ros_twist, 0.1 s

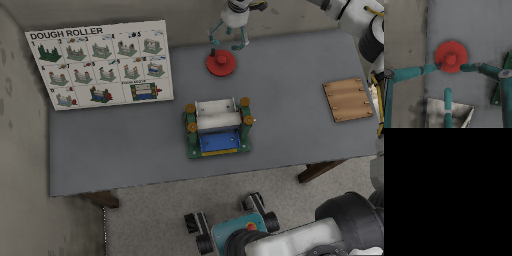R 674 -87 159, 9 5 -100, -84 53 -5, 50, tips 0 -32 200, 27 16 199, -27 15 199. Base. Camera 93 207 1179, 30 -9 -95, -29 -96 0

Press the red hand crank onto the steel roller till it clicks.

twist: {linear: {x: -0.006, y: 0.005, z: -0.178}, angular: {x: 0.00, y: 0.00, z: 0.00}}
gripper: {position: 0.050}
thumb: {thumb_x: 0.000, thumb_y: 0.000, thumb_z: 0.000}
index: {index_x: 0.000, index_y: 0.000, index_z: 0.000}
middle: {middle_x: 0.000, middle_y: 0.000, middle_z: 0.000}
cmd_vel: {linear: {x: 0.000, y: 0.000}, angular: {z: 0.00}}
